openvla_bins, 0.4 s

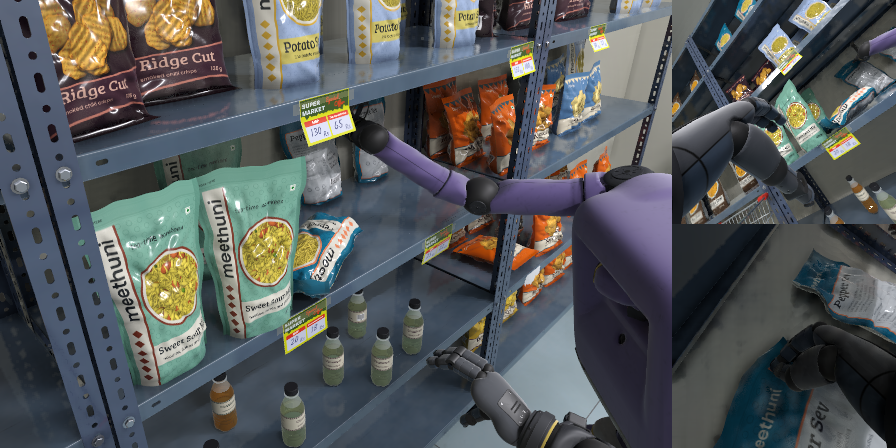R -41 -305 1394, -93 -33 18, 28 -31 91, 0, tips 21 43 103, 26 47 109, 7 46 109. L 170 240 776, -63 22 74, 42 90 10, 83, tips 17 11 104, 26 -92 107, 7 -92 107. Camera 1547, -1 -89 -46

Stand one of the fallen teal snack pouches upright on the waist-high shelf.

140 128 143 133 135 132 0 128 128 128 128 128 128 128 128 128 128 128 128 128 128 128 255 128 128 128 128 128 128 128 128 128
